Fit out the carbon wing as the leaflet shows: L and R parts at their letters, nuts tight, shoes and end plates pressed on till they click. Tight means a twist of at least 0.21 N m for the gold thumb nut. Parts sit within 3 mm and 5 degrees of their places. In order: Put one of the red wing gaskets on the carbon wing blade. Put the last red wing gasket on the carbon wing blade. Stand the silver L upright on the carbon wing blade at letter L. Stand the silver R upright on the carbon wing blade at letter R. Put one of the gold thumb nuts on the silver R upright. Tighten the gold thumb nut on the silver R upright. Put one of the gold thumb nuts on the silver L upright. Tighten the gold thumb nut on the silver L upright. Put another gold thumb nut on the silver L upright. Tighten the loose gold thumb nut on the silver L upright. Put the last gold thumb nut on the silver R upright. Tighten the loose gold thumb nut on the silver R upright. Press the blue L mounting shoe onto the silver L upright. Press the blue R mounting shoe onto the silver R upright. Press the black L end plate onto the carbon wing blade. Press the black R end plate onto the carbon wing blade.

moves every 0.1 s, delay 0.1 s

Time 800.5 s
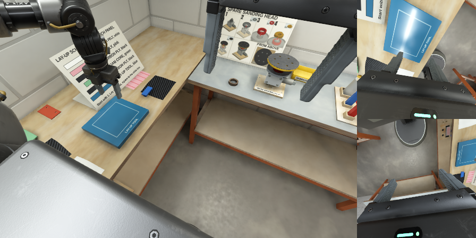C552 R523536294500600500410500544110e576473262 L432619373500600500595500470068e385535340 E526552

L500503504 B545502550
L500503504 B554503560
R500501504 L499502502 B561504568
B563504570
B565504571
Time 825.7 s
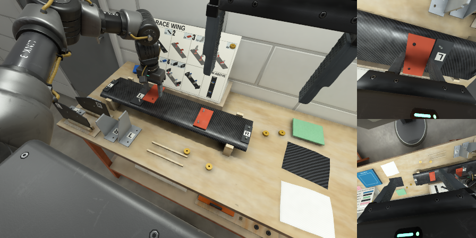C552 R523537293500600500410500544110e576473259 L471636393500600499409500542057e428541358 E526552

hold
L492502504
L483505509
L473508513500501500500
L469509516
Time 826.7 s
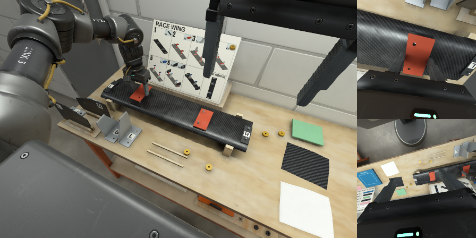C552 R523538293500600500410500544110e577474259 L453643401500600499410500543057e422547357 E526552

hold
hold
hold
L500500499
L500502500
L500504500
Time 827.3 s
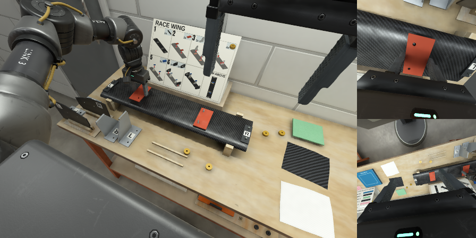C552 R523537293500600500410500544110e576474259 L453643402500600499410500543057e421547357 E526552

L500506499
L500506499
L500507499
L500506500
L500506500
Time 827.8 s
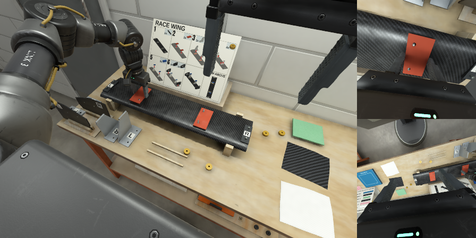C552 R523537293500600500410500544110e576474259 L453647402500600499410500543057e422549357 E526552

L500505500
L500506500
L500505500
L500504500
L500502500
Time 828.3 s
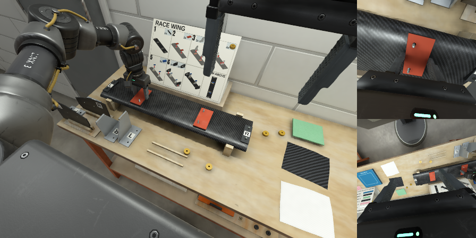C552 R523537293500600500410500544110e576474259 L453649402500600499410500543057e422551357 E526552

hold
hold
L500500500
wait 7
L500500500500500500514
L500500500500500500511
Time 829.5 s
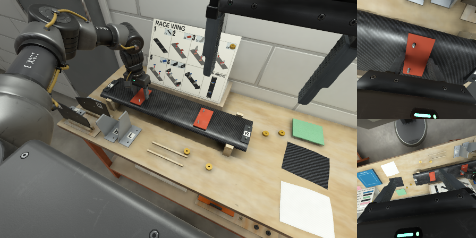C552 R523537293500600500410500544110e576474259 L453649402500600499410500543057e422551357 E526552

hold
hold
L500498500
L500493500
L500487500
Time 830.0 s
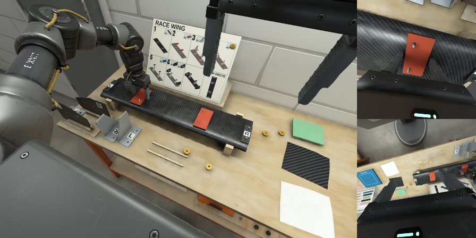C552 R523537293500600500410500544110e576474259 L453648402500600499410500543068e422550357 E526552

L500480500
L500478497
L497482488500500500503
L491490477500501500493
L485492465
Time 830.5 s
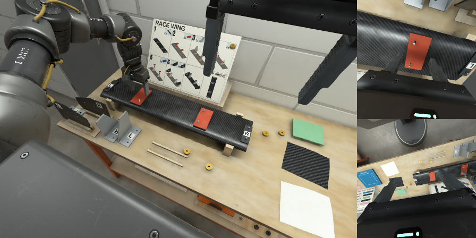C552 R523537293500600500410500544110e576474259 L452640399500600499410500543068e415545355 E526552

L481492457500501500486e458493484
L480490452500501500500e457491481
L480491451500501500496
L481491452500502500500
L483491455
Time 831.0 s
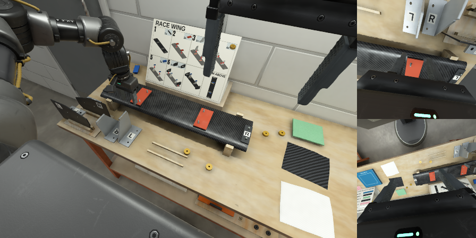C552 R523537293500600500410500544110e577474259 L443636378500600501411500545052e395543346 E526552

L486493463
L490495475
L495498487
L499499496499501500503
L500500500
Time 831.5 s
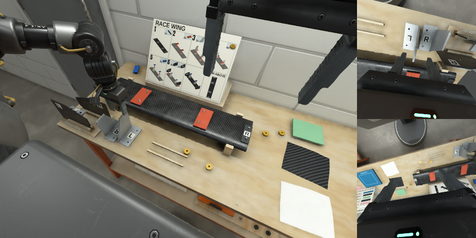C552 R523537293500600500410500544110e577474259 L438633364500600501411500546052e387543341 E526552

L500500500500500500500
hold
L500500500500500500495
L500500500
hold
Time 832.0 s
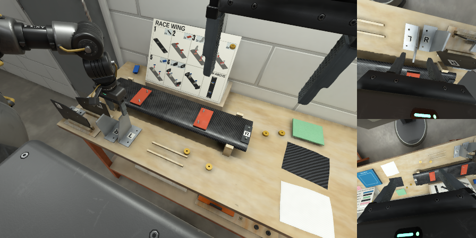C552 R523537293500600500410500544110e577474259 L438633364500600500411500546050e387543341 E526552

hold
hold
hold
L501508499500499500482
L503516498500499500476
L503523499500499500500
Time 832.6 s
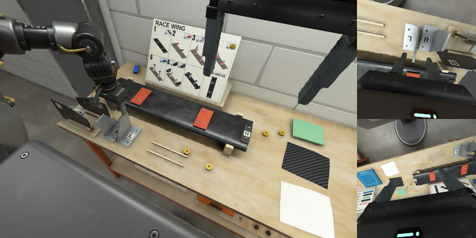C552 R523537293500600500410500544110e577474259 L438635364500600500411500546049e387544341 E526552

L502524500e504508504
L501525500e504508504
L500523499e506508504
L500519499
L500515499
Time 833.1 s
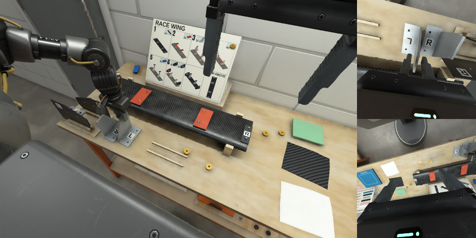C552 R523538293500600500410500544110e577474259 L439647364500600500411500545026e390549343 E526552

L500508500
hold
hold
L500499500500500500474
hold
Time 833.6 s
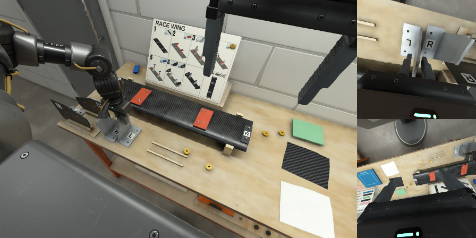C552 R523538293500600500410500544110e577474259 L439650364500600500411500545026e390550343 E526552

hold
hold
L501498500
L501489500
L501479500
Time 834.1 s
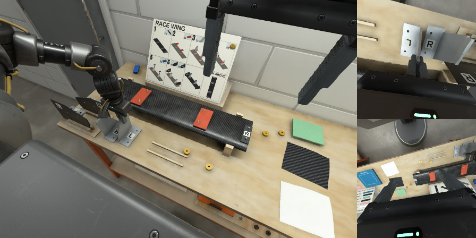C552 R523538293500600500410500544110e577474259 L439650364500600500411500545006e390549343 E526552

L500474499
L500476499
L500485499
L500493500
L500499500500500500500
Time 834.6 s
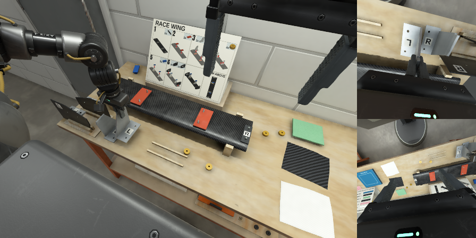C552 R523537293500600500410500544110e577474259 L439640364500600500411500545006e388546342 E526552

hold
hold
L500486504
L500473510
L501458518500499500500
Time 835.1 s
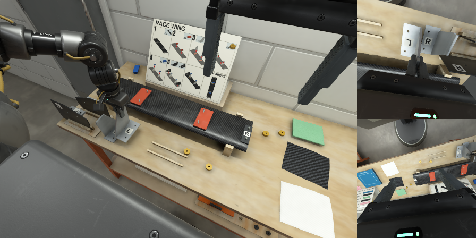C552 R523538293500600500410500544110e577474259 L439637365500600500411500545006e388544341 E526552

L500453521e503473499
L500451525e508466500
L499456529e513463501
L499466537501499500500e518472505
L499477544e524482510
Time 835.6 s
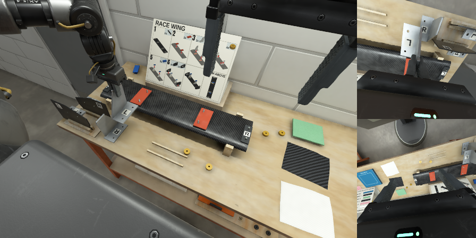C552 R523537293500600500410500544110e577474259 L438615377500600500410500545006e393529342 E526552

L499490550500499500500e531492516
L499499555500499500500e537498519
L499508555e542504521
L499512553501499501500e545512521
L500513542
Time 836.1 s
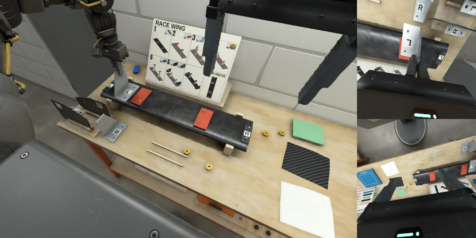C552 R523537293500600500410500544110e577474259 L438613402501600499410501543006e412529351 E526552

L499512529
L499507515
L499502505501500500500
hold
hold
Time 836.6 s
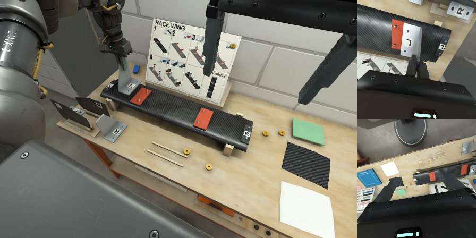C552 R523537293500600500410500544110e576474259 L437617413500600501410500543006e420533355 E526552

hold
hold
hold
hold
hold
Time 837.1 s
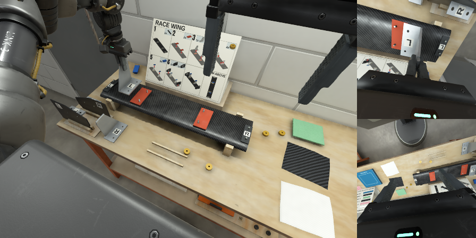C552 R523537293500600500410500544110e576474259 L437617413500600501410500543006e420533355 E526552

hold
hold
L509503496
L519506491
L527508487
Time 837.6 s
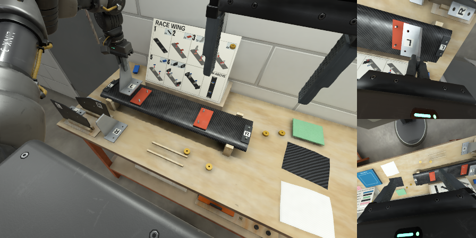C552 R523537293500600500410500544110e577474259 L441619411500600501409500542006e420534355 E526552

L528508487
L521509490499500499500
L512508494
L504506497
hold
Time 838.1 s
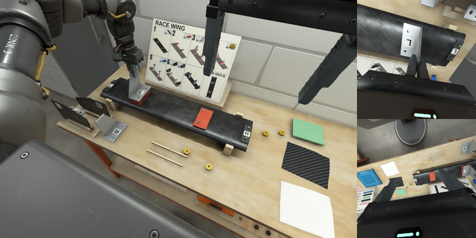C552 R523537293500600500410500544110e576474259 L449623407501600500409501542006e421536355 E526552

hold
L500498500
hold
hold
hold
